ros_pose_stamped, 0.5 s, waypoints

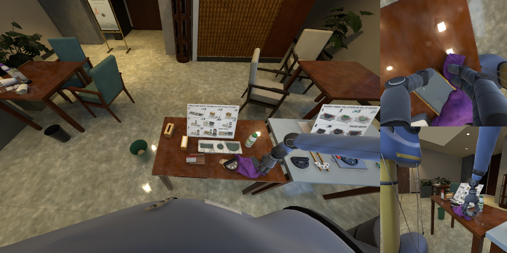R 497 -512 787, -2 0 -100, -93 37 2, 33, tips 0 -32 175, 15 18 175, -15 29 177. Base. Camera 129 -4 1743, 60 5 -80, 8 -100 -1
pose: {position: {x: 0.4971, y: -0.5120, z: 0.7870}, orientation: {x: 0.561, y: -0.828, z: -0.006, w: 0.007}}
gripper: {position: 0.0332}
thumb: {thumb_x: 0.0000, thumb_y: -0.0323, thumb_z: 0.1754}
index: {index_x: 0.0152, index_y: 0.0182, index_z: 0.1753}
middle: {middle_x: -0.0152, middle_y: 0.0286, middle_z: 0.1774}
base: {forward: 0.0000, left: 0.0000, turn_left: 0.000}

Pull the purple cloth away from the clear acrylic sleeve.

pose: {position: {x: 0.4965, y: -0.5118, z: 0.7847}, orientation: {x: 0.560, y: -0.828, z: -0.007, w: 0.008}}
gripper: {position: 0.0425}
thumb: {thumb_x: 0.0000, thumb_y: -0.0315, thumb_z: 0.1774}
index: {index_x: 0.0152, index_y: 0.0350, index_z: 0.1785}
middle: {middle_x: -0.0152, middle_y: 0.0314, middle_z: 0.1782}
base: {forward: -0.0001, left: -0.0005, turn_left: 0.000}
